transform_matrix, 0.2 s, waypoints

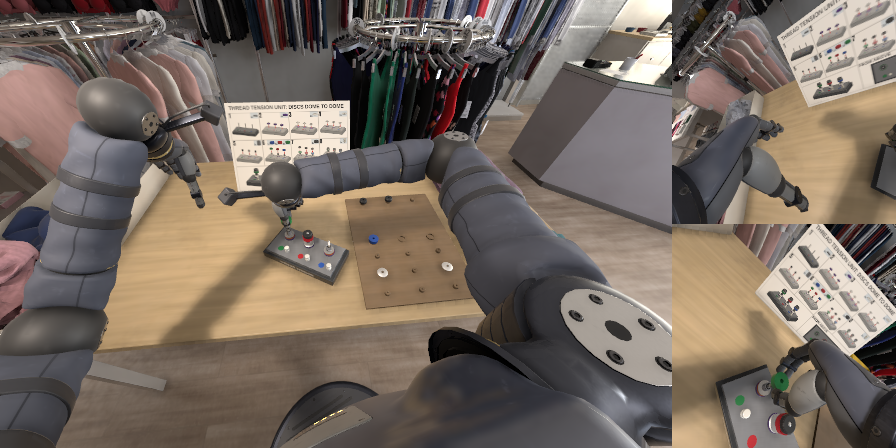R 548 -115 109, 0 0 -100, 97 -25 0, 22, tips 15 29 124, 24 66 125, 6 65 126, -10 42 57, -22 42 51. L 609 47 238, 0 0 -100, -100 0 0, 96, tips 15 12 123, 21 -106 124, 4 -106 125, -13 -107 122, -28 -104 102. Base. Camera 121 -37 546, 59 -32 -74, -47 -88 0
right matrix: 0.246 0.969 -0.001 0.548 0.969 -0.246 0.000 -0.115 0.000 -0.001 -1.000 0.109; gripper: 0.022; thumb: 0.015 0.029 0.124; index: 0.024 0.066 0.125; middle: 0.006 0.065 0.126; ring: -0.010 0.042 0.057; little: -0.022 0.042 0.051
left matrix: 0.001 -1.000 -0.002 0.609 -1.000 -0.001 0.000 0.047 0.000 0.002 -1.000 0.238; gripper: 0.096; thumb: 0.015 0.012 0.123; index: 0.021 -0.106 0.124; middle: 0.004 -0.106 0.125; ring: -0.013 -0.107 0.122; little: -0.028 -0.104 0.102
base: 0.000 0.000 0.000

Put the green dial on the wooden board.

right matrix: 0.246 0.969 -0.001 0.542 0.969 -0.246 0.001 -0.127 0.001 -0.001 -1.000 0.121; gripper: 0.008; thumb: 0.015 0.036 0.122; index: 0.023 0.064 0.124; middle: 0.006 0.062 0.124; ring: -0.011 0.042 0.056; little: -0.021 0.042 0.051
left matrix: 0.001 -1.000 -0.001 0.609 -1.000 -0.001 0.000 0.047 0.000 0.001 -1.000 0.237
